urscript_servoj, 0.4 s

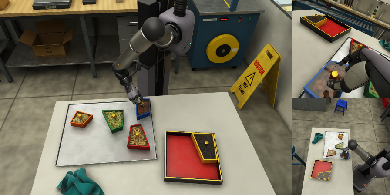R joints 150 40 -96 134 -88 80 55, 141 -413 72, 35 36 -86, 73 -69 1, 26, tips 12 13 104, 12 66 105, 5 36 62, -9 34 55. Torso joints 730. Base. Camera 660 -978 894, -45 52 -72, 76 65 0
servoj([2.6155, 0.6914, -1.6749, 2.3473, -1.5421, 1.3971, 0.9600])
rq_move(174)
set_thumb([0.012, 0.013, 0.104])
set_index([0.012, 0.066, 0.105])
set_middle([0.005, 0.036, 0.062])
set_ring([-0.009, 0.034, 0.055])
set_torso([0.730])
set_base([0.000, 0.000, 0.0000])

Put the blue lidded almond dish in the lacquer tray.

servoj([2.6170, 0.7180, -1.6554, 2.3382, -1.5228, 1.3814, 0.9413])
rq_move(173)
set_thumb([0.012, 0.012, 0.104])
set_base([0.000, 0.000, 0.0006])
